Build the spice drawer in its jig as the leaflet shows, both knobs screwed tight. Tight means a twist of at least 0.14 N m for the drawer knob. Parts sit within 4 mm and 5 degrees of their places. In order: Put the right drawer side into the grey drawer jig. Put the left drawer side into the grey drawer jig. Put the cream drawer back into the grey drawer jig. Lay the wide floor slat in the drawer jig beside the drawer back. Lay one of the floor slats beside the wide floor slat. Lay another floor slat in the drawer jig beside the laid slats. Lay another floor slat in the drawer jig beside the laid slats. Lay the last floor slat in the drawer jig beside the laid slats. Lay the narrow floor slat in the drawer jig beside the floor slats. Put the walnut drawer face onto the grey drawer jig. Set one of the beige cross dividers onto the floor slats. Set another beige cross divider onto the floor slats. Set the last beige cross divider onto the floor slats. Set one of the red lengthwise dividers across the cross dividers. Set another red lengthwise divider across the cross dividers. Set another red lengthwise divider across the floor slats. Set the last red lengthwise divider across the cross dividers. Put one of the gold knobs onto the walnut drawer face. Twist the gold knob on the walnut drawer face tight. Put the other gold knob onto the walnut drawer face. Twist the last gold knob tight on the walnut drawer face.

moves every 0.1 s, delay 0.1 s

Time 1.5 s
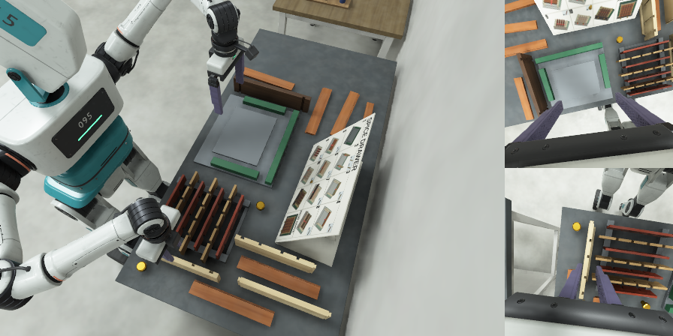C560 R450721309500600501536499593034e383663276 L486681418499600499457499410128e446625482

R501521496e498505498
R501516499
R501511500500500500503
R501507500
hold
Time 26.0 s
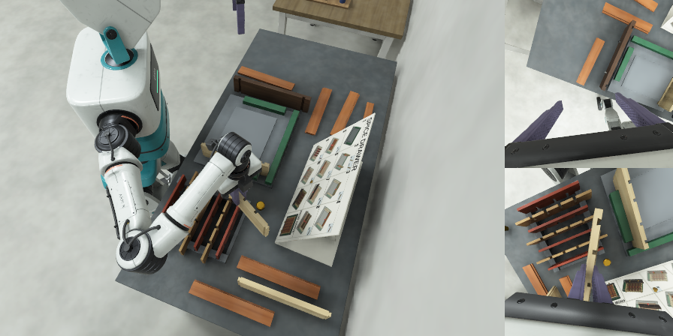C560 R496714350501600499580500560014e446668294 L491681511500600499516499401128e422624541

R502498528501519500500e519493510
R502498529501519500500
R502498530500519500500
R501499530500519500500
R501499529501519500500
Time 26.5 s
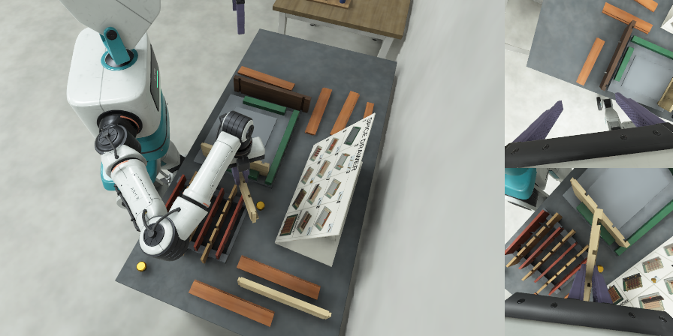C560 R497714365500600499596500527014e458665301 L491681511500600499516499401128e422625541

R502498529501519500500
R502498529501519500500e520491519
R502499530500519500500
R502499530500519500500
R502499530501519499500
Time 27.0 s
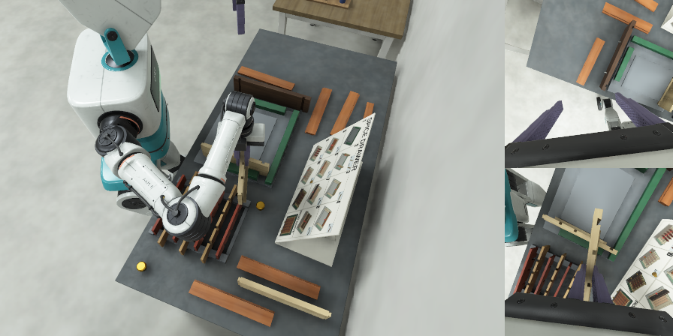C560 R498714383500600499599500487014e472660313 L491681511500600499516499401128e422625541

R504499530501519499500
R505498531500519500500
R506499531500519500500
R506500530501519500500e514491524
R506500529501519500500
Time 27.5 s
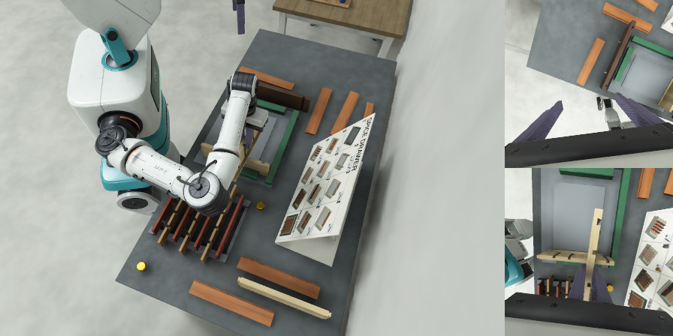C560 R501713399500600499588500453014e481656327 L491681511500600499516499401128e422625541

R506499530501519499500
R506500532500519499500
R506500532500519500500
R505500531500519500500
R506500529501519499500
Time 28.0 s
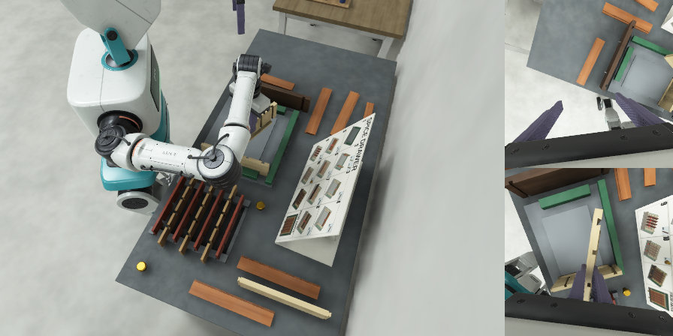C560 R504714416500600499565500424014e488653343 L491681511500600499516499401128e422625541

R506500528501519499500
R506500528501519500500
R506500528500519500500
R506499528500519499500
R506499528500519499500
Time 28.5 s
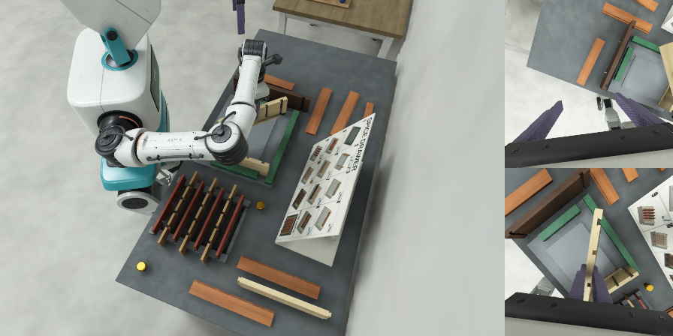C560 R507714429500600499537500407014e490652355 L491681511500600499516499401128e422625541

R506500527501519500500
R507501527501518500500
R507501528500518499500
R507500529500519499500
R507500530501519499500
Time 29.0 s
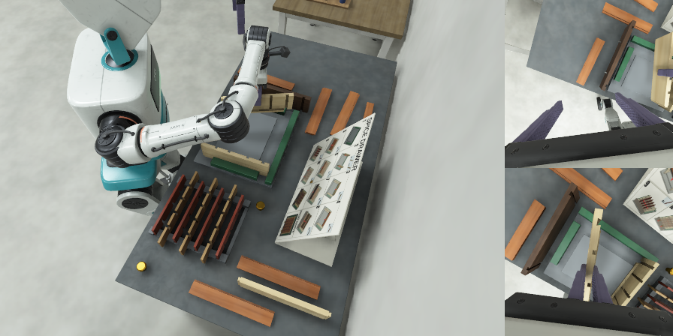C560 R510714444500600499502499400014e490651371 L491681511500600499516499401128e422625541

R507503531501519500500
R507508531500518500500
R506517528500516499500
R505526522501513499500
R503531513501508500500
